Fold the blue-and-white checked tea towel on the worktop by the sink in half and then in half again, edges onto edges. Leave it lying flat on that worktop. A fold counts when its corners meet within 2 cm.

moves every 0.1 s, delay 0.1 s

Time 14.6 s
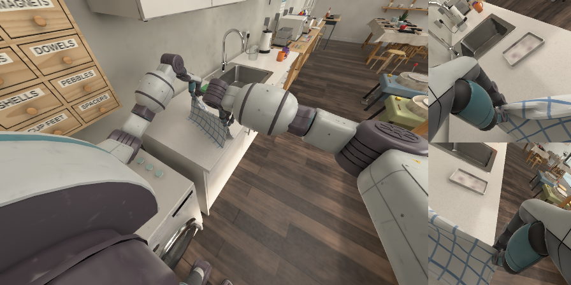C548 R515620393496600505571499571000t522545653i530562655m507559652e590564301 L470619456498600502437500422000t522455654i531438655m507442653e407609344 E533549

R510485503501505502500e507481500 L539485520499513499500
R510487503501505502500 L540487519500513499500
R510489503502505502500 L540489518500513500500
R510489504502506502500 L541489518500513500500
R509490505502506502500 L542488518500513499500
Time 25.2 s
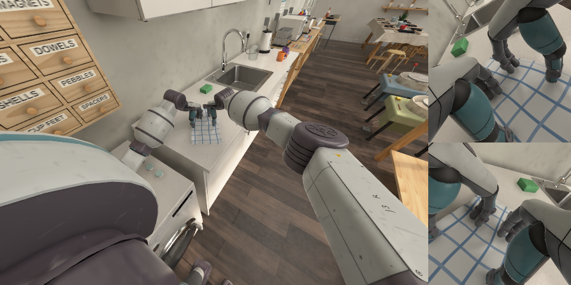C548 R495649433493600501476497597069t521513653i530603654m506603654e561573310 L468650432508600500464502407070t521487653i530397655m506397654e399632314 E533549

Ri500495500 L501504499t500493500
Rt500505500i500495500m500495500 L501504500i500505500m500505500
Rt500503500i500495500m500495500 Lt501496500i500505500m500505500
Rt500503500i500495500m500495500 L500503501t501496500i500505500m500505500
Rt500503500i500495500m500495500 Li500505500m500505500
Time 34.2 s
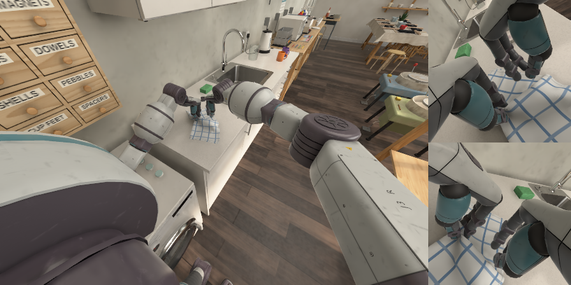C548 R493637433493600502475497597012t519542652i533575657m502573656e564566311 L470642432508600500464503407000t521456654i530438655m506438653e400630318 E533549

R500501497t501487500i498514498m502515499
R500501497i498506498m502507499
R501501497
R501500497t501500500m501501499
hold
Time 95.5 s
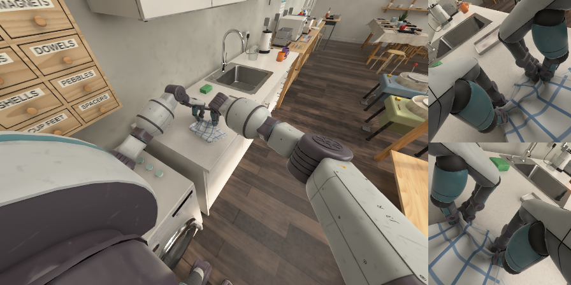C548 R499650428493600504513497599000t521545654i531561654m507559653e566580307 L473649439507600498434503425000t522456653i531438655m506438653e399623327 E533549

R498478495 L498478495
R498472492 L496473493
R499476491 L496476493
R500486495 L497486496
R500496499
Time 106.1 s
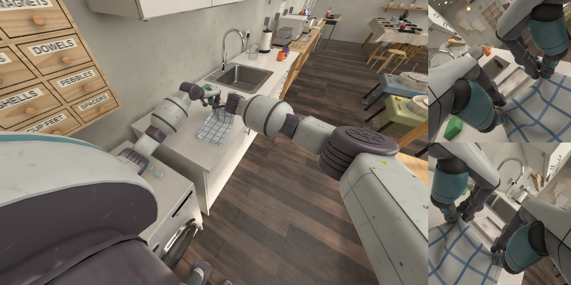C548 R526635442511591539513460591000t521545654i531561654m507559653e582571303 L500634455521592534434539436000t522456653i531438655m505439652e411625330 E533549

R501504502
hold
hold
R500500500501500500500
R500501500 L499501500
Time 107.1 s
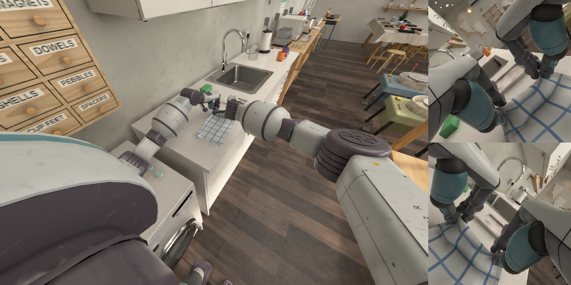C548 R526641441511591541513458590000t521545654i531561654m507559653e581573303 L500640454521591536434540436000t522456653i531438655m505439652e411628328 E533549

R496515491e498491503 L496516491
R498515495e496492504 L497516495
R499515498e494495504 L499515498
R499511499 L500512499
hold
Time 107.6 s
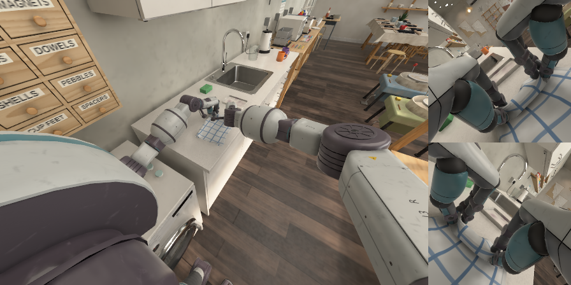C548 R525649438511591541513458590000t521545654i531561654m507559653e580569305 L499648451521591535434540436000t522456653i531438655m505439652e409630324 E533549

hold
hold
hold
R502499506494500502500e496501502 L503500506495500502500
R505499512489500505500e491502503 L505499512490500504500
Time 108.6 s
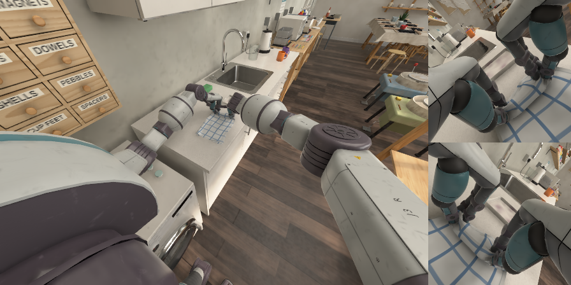C548 R527649445501598519516481597000t521545654i531561654m507559653e571571307 L501648458511598515431518430000t522456653i531438655m505440652e418622337 E533549

R503500505t501515496i499496498m499503500 L503499506498500501500t501486496i499504497m501497500
R502501504t500502499i499510501m499510501 L502502503t500498500i499492500m500490502
R502499505t500503500i500505500m500507502 L502499504t500497500i499495499m500493502
R502498505t501498500i499507499m500509502 L502498505t500502501i499493500m500491502
R502498504t501498501i500503499m500503501 L502499504t500502500m500497501
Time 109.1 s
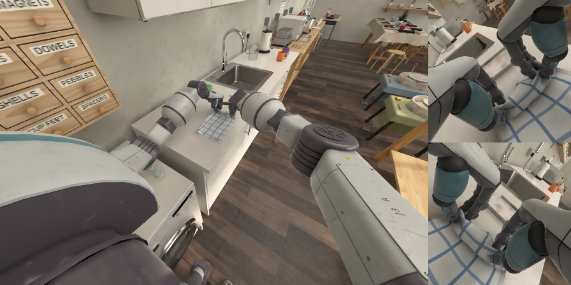C548 R529649448499599516517484597000t521548653i530569655m506568654e566573308 L503648461510599511431515430001t522453653i530432654m506431654e423619342 E533549

R501496503t500495500i500505499m500505500 L502496503t500505500i500494500m500495500
R501492502t500498500i500501500m500501500 L501493502t500502500i500499500m500500499
R501488501t500495500i500503501m500504500 L500488501t500504500i500497500m500497500
R500484499t500493500i500506501m500506500 L499483499t500506500i500495500m500494500
R495481492499501500500t500490500i500509500m500509500 L496480493499500500500t500509500i500491500m500491500
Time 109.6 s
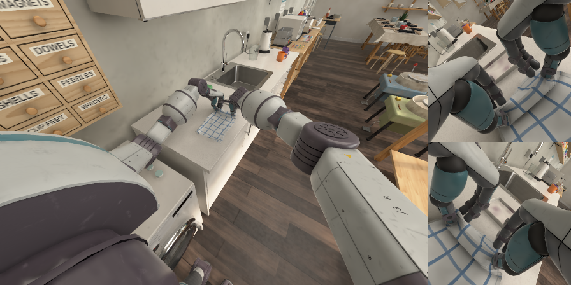C548 R529645449499599516517484597011t521543653i530574655m506574655e566572309 L503645462510599511431515430012t521458653i529426654m506426654e424618343 E533549

R492481484497502501500t500489500i500511500m500511500 L492481484497500501500t500511500i500490500m500489500
R486482475495502502500t500489500i500511500m500511500 L486485475495501501500t500511500i500489500m500489500
R482485468494502503500t500489500i500511500m500511500 L482487469493502501500t500512500i500489500m500489500
R480495464494503503500t500489500i500511500m500511500 L480497465492502501500t500512500i500489500m500489500e476504488
R481504466493503503500t500488500i500511500m500511500 L481505466493502501500t500512500i500489500m500489500e478507486
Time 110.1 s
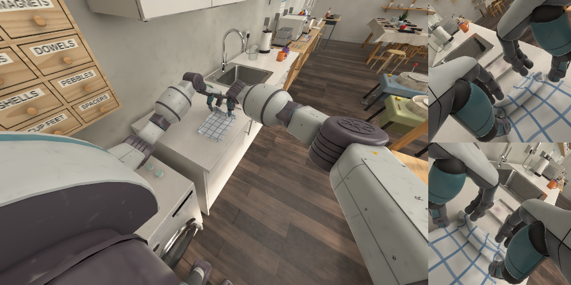C548 R523637437497599511520490597043t521527653i530590655m506590655e575566307 L497636451508600504429509430044t521474653i530409654m506409654e416617341 E533549

R484510473494502503500t500488500i500511500m500511500 L485512473494502501500t500511500i500489500m500489500
R489510481495502502500i500508500m500508500 L488511482495502501500
R494507490 L494507491
L498504496
hold
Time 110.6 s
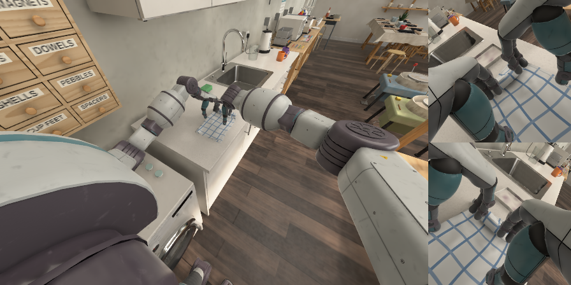C548 R517640426494600504524497597069t521513653i530603655m506603655e580567305 L491640440507600497427503431069t521487653i530397654m506397654e407619335 E533549

hold
hold
R500506500 L500507501
R500512500 L500513501
R500517501 L501517502500502500500
R501516502500501500500 L503514505500503500500
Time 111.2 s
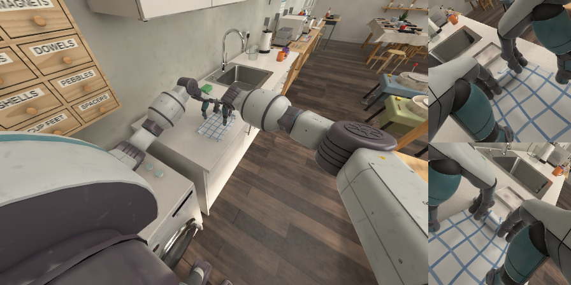C548 R517643427494600504524498597070t521513653i530603655m506603655e579569305 L491643440507600496427503431070t521487653i530397654m506397654e408620335 E533549

R504513505501503500500 L505509509500503500500
R507509508501504500500 L506506512500503500500
R507505510 L507503513
R507502509 L506501512
R504501505500501500500 L504501507
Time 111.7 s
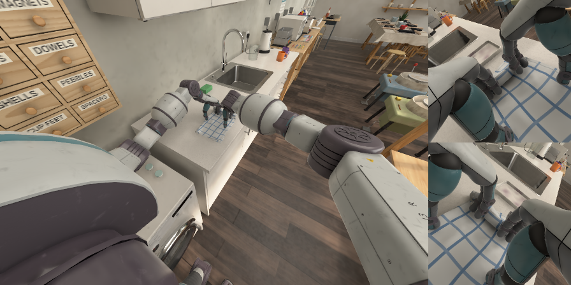C548 R519648429494600504528497596070t521513653i530603655m506603655e576571306 L494647445507600496424503435070t521487653i530397654m506397654e412619338 E533549

R502500502 L501500503
hold
hold
R500502500 L500502500
R500505500 L501505500
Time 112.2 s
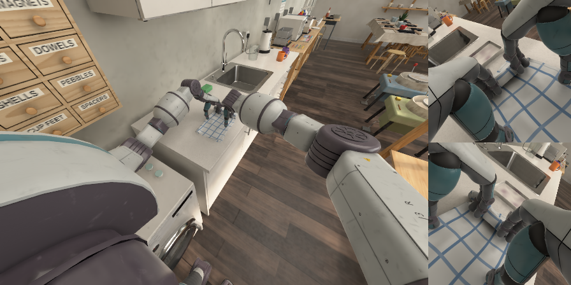C548 R520648431494600504529497596070t521513653i530603655m506603655e575572306 L495648447507600496424503435070t521487653i530397654m506397654e414619339 E533549

R500507500 L501507500
R500505500 L500506500
R500503501 L500504500
R500503501 L500505500
R500504501
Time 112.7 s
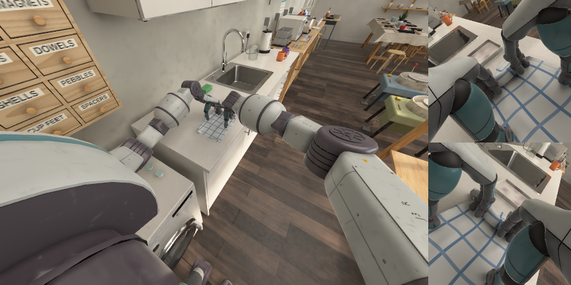C548 R520651431494600505529497596070t521513653i530603655m506603655e574573306 L495649447507600496424503435070t521487653i530397654m506397654e414619339 E533549

R500504501 L500504500
Rt501499500
Lt501501500
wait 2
Lm500500501
L500504501500500500500
R500503501500500500500 L500504501499500501500
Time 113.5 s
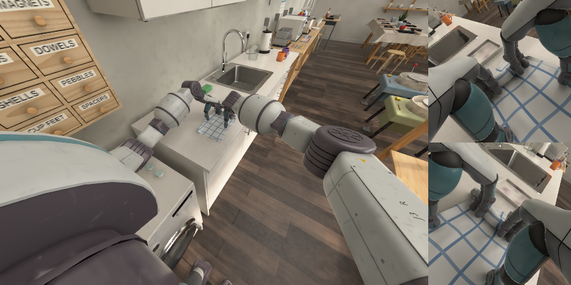C548 R520651431494600504528498596070t521513653i530603655m506603654e574573307 L495649447506600496424503435070t521487653i530397654m506396654e415619339 E533549

R500502501t501504500i500497500m500497500 Lt501496500i500504500m500503500
Rt500505500i500495500m500495500 L500503500t500495500i500505500m500505500
R499502501500500501500 Li500505500
Rt500505500i500495500m500495500 L500504500t500495500i500505500m500505500
R500503501t500504500i500495500m500495500 Lt500496500i500505500m500505500
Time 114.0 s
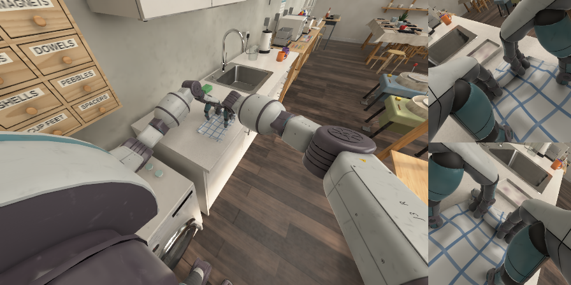C548 R520651431494600503528499596063t521516653i530599655m506599654e574573306 L495649447506600496424502435062t521483653i530402654m506400654e415619339 E533549

Rt500504500i500495500m500495500 Lt500496500i500505500m500505500
Rt500504500i500494500m500495500 Lt500496500i500505500m500505500
Rt500504500i500494500m500495500 Lt500496500i500505500m500504500
Rt500504500i500494500m500495500 Lt500496500i500505500m500504500
Rt500504500i500494500m500496500 Lt500496500i500505500m500504500
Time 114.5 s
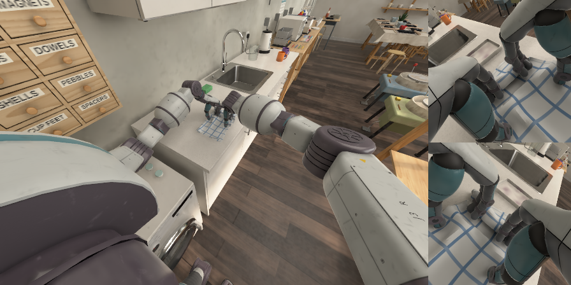C548 R520651431493600504528498596051t521520653i530590655m506592654e574573306 L495649447506600496424502435050t521479653i529410655m506406654e415619339 E533549

R501504500t500505500i500494500m500496500 Lt500496500i500505500m500504500
Ri500494500m500496500 L499505501t500495500i500505500m500504500
Rt500505500i500494500m500496500 Li500505500m500504500
R501504501t500505500i500494500m500496500 Lt500495500i500505500m500504501
Rt500505500i500494500m500496500 Lt500495500i500505500m500504501
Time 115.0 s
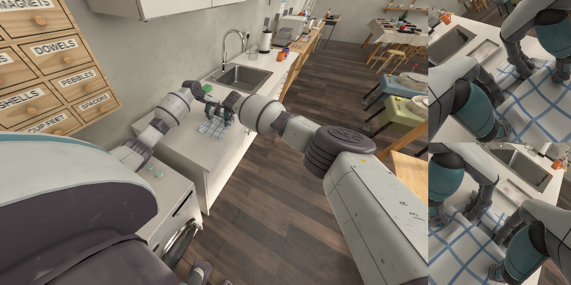C548 R520651431493600504528498596039t521525653i530581655m506587654e574573307 L495650447506600496424501435040t522475653i529417655m506412654e415619340 E533549

Rt500505500i500494500m500496500 L500505501t500495500i500505500m499504500
Rt500505500i500494499m500496500 Lt500495500i500505500m499505500
Rt500506500i500493499m500496500 Lt500495500i500505500m500505500
Rt501506500i500494500m499495500 Lt500494500i500505500m500505500
Rt501506500 L499504501t500494500i500505500m500505500
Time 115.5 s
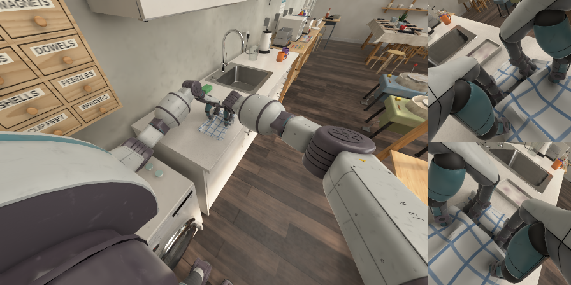C548 R520651431493600504528499596026t521531653i530571654m506582654e574573307 L495649447506600496424502435027t522469653i529425655m506418654e415619340 E533549

Rt500506500i500495500m500495500 Lt500494500i500505500m500505500
Rt500506500i500494500m500495500 L500505501t500494500i500505500m500504500
Rt500506500i500494500m500495500 Lt500494500i500506500m500505500
Rt500506500i500494499m500495500 Lt500494500i500506500m500505500
Rt500506500m500495500 Lt500494499i500506499m500505500
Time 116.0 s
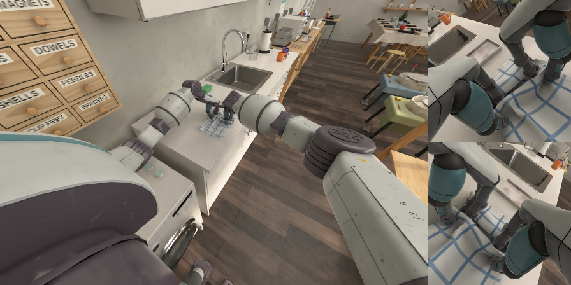C548 R520651431493600504528498596011t521538654i530564655m506576654e574573307 L495649447506600496424501435012t522461654i529433655m506424654e415619340 E533549

Rt500506500m500495500 L499504501t500494500i500506499m500505500
Rt500507500m500495500 Lt500494500m500505500
Rt500508500m500495500 L498505501m500505500
R502504500t500502499m500494499 Lt500498499m499505500
Rm500494499 Lt500498499i500503499m499505500
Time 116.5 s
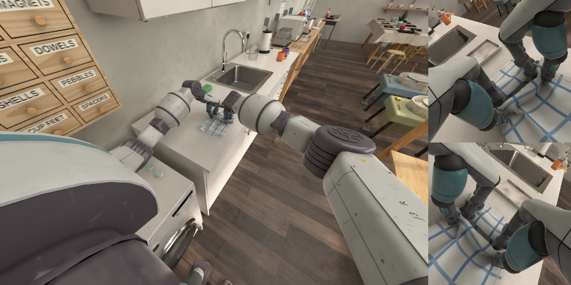C548 R520650432493600504528498596003t521543655i530563655m506570655e574573307 L495649447506600496424502435003t522456654i530436655m506430655e415619340 E533549

Ri500498499m500494499 L499505502m500503500
Rt501512497i500495498m500498498 Lt501484496i500510496m500503498
R502504500t503525493i499488495m500495497 Lt503472490i499517492m501506496
Rt504535487i498480491m500492495 Lt504464485i498523489m500509495
R501504501t505536485i498477489m500492496
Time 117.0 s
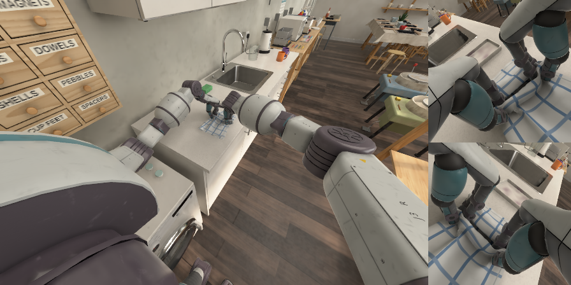C548 R520651431493600504528498596000t521546654i530564655m506565653e574573307 L495649447506600496424501435000t522454653i530436655m506435653e415619340 E533549

hold
Li497525489
L500505500
R501505501 Lt504467486
Li497525488
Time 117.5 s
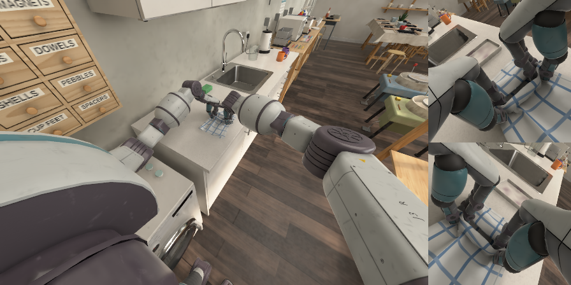C548 R520651431493600504528498596000t520547653i530564655m506564653e574573307 L495650447506600496424501435000t521453653i531436655m505437652e415619340 E533549

R500504501 L500505500t504466485
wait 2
L501506500
R500504501 L501505500
hold
R499504502
hold
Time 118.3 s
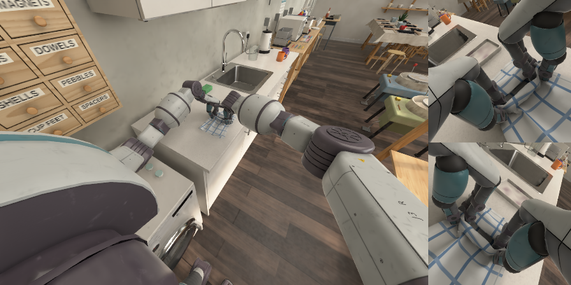C548 R519651432493600504528498596000t520547653i530564655m506564653e573573307 L496650446506600496424501435000t521453653i531436655m505437652e415619340 E533549

L501505500
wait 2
L501505500
R499504502
hold
R499503501 L501505500
R499503501
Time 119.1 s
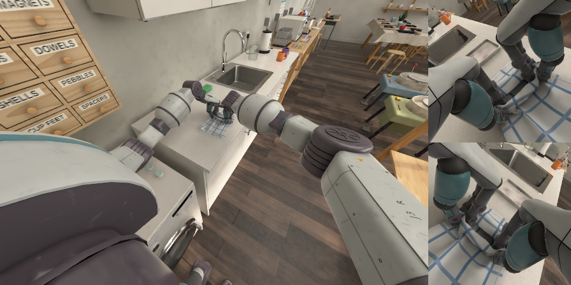C548 R519651432493600504528498596000t520547653i530564655m506564653e572573307 L496650446506600496424501435000t521453653i531436655m505437652e415619339 E533549

R499504501
L501504500
R499504501
L501505500
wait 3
R499496500 L500498499t505467486
R498488499 L499489498
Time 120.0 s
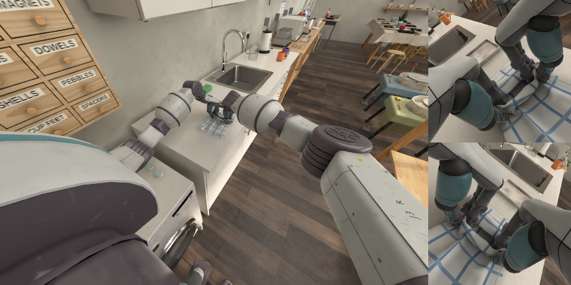C548 R519651432493600504528498596000t520547653i530564655m506564653e572573307 L496650446506600496424501435000t521453653i531436655m505437652e415619339 E533549

R498478498 L498478497
R497470494 L496470495
R495466490 L495466490
R493465487 L492465487m501506497
R491466485 L490466485
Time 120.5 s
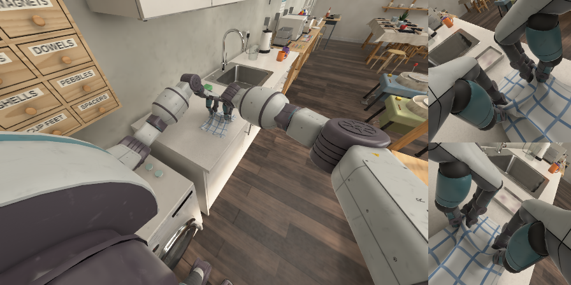C548 R517639430493600504528498596000t520547653i530564655m506564653e577566307 L495638443506600496424502435000t521452653i532436655m505437652e412616340 E533549

R489468482499499500500 L488469483
R487471478 L486471479
R485472475 L485472476
R485474473498500500500e510489497 L483474474
R483477472 L483478472498499500500
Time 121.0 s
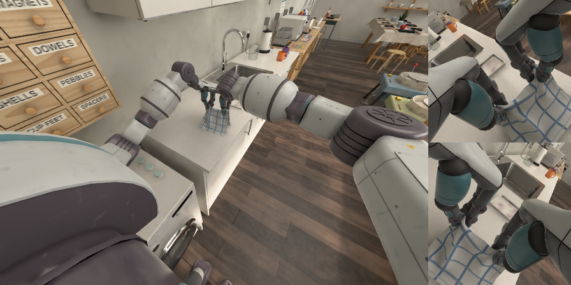C548 R512622420494600504528498596000t520547653i530564655m506564653e585557305 L489621434506600496424502435000t521452653i532436655m506437652e402613338 E533549

R483481471 L482481471
R482483470499499500500 L481483470e478498487
R481485469 L480484469499500501500e477498485
R481487468 L480487468e477498484
R483489470498499500500 L481489471e479498484
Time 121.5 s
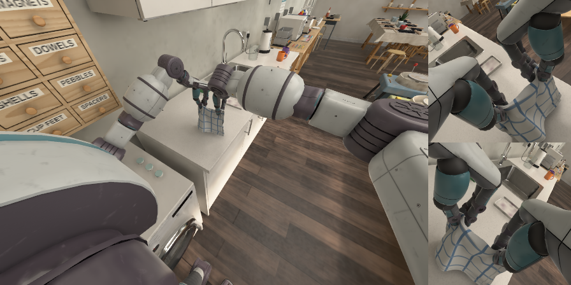C548 R503612405493600504527498596000t520547653i530564655m506564653e589552304 L480611419505600496425501434000t521452653i532436655m506437652e390611331 E533549

R485493474 L483493474
R488496480 L487496480
R491498485 L491499485498499500500
R495500492 L495500492
L498500497499500501500
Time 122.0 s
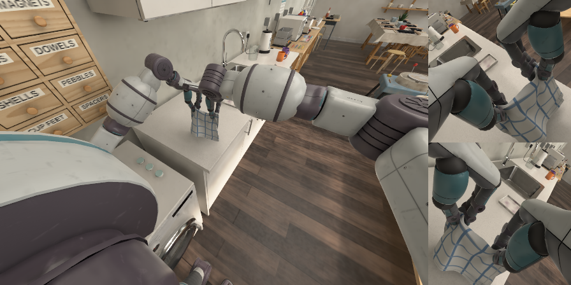C548 R496608393493600503526499597000t520547653i530564655m506564653e591550304 L472608407505600495425501434000t521452653i532436655m506437652e381612324 E533549

hold
hold
hold
R500500499
L500500500
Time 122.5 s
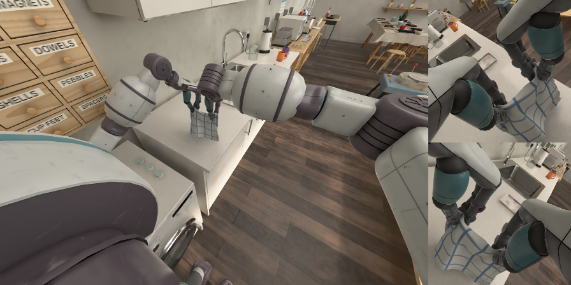C548 R495608392493600502526500597000t520547653i530564655m506564653e590550303 L472607406505600495425500433000t521452653i532436655m506437652e381611324 E533549

R500500500
hold
hold
hold
hold
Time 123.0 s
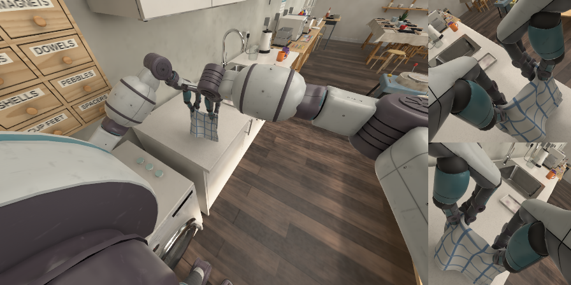C548 R495608392493600502526500597000t520547653i530564655m506564653e590550304 L472607406505600495425500434000t521452653i532436655m506437652e381611324 E533549

hold
hold
hold
hold
hold
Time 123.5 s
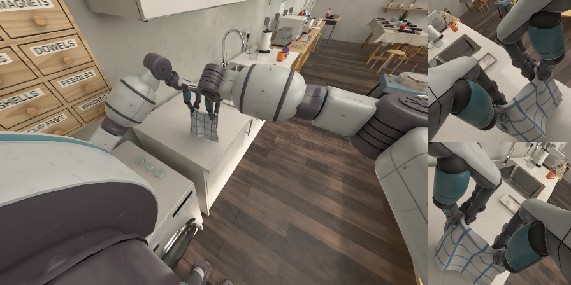C548 R495608392493600502526500597000t520547653i530564655m506564653e590550304 L472607406505600495425500434000t521452653i532436655m506437652e381611324 E533549

hold
hold
hold
hold
hold
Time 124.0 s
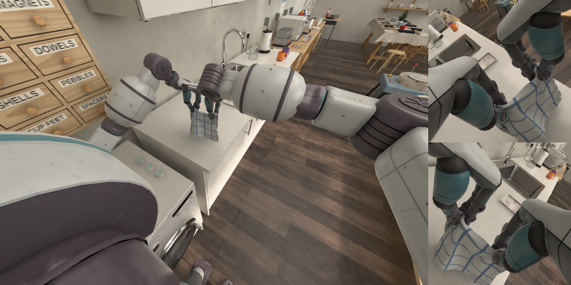C548 R495608392493600502526500597000t520547653i530564655m506564653e590550304 L472607406505600495425500434000t521452653i532436655m506437652e381611324 E533549

hold
hold
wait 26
R503506506 L503506507
R507513514 L507513514
R511519521 L511519521
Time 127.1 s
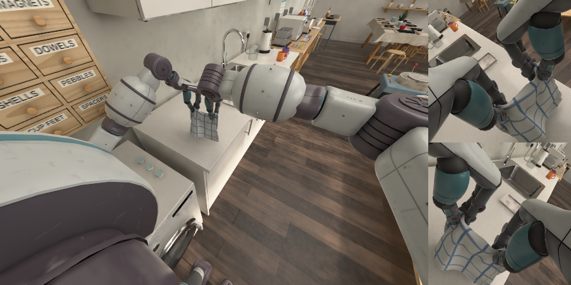C548 R496609393494600502526500597000t520547653i530564655m506564653e590550304 L472608407505600495425500433000t521452653i532436655m506437652e381611325 E533549

R514519526 L514520525
R515518528 L515518528
R516516529 L516516529
R515514529e493511502 L516514529
R516514529 L516514529
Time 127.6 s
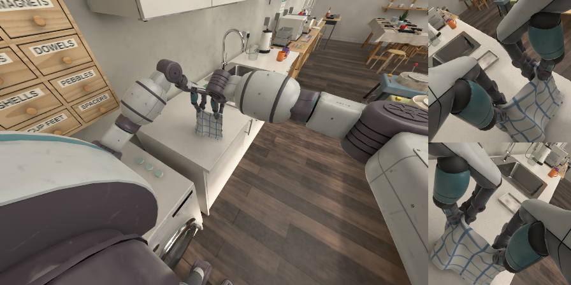C548 R503618405494600501526501597000t520547653i530564655m506564653e588554304 L479617419504600494425499434000t521452653i532436655m506437652e389612330 E533549

R516516529 L516515529
R516516530 L516516529
R515518528 L516518528
R514520526 L515520527
R514521526 L514521526
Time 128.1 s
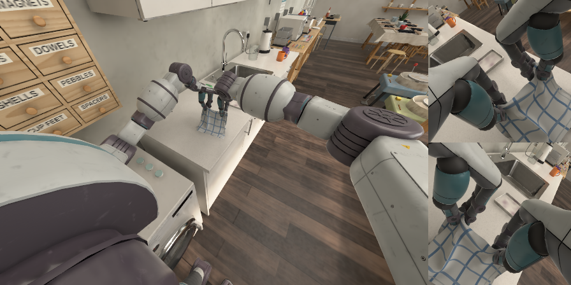C548 R510626420494600501526501597000t520547653i530564655m506564653e582559306 L487625434504600493425499434000t521452653i532436655m506437652e401613338 E533549

R513522526 L514522525
R513524524 L514523525
R513525523 L513525524
R512525522 L512526522
R510526520 L511526520
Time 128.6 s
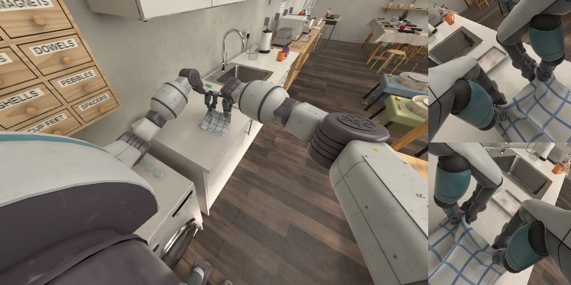C548 R518638433494600501526501597000t520547653i530564655m506564653e573565308 L494637447505600493425499434000t521452653i532436655m506437652e413613343 E533549

R508522517 L509523516
R506517512 L507517512
R503510506 L503510506
hold
R500500500
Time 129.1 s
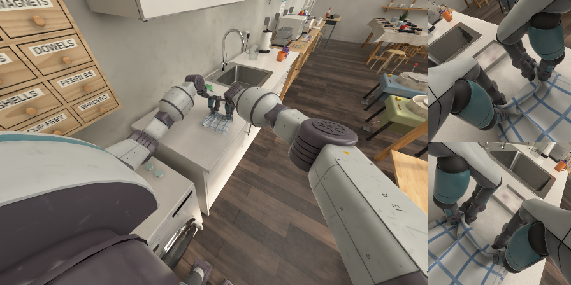C548 R522648440493600501526500597000t520547653i530564655m506564653e563570309 L498647454505600494425499434000t521452653i532436655m506437652e421614345 E533549

L500500499501500500500
hold
hold
hold
hold
